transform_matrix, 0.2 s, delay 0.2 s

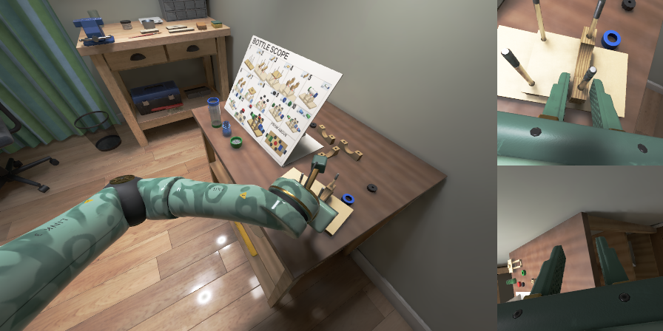R 417 -562 944, 74 -21 -64, -66 -41 -63, 38. L 467 -150 817, 50 -50 -71, -72 -70 -2, 26. Base. Head 3 48. Camera 215 4 1219, 67 3 -74, 5 -100 0
right matrix: 0.131 -0.660 0.740 0.417 -0.888 -0.410 -0.208 -0.562 0.441 -0.629 -0.640 0.944; gripper: 0.038
left matrix: 0.488 -0.715 0.501 0.467 -0.514 -0.699 -0.497 -0.150 0.705 -0.015 -0.709 0.817; gripper: 0.026
base: 0.000 0.000 0.000
head: 0.052 0.833

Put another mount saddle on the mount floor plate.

right matrix: 0.131 -0.660 0.740 0.417 -0.888 -0.410 -0.209 -0.562 0.441 -0.629 -0.640 0.944
left matrix: 0.489 -0.715 0.500 0.450 -0.515 -0.699 -0.497 -0.133 0.704 -0.014 -0.710 0.852
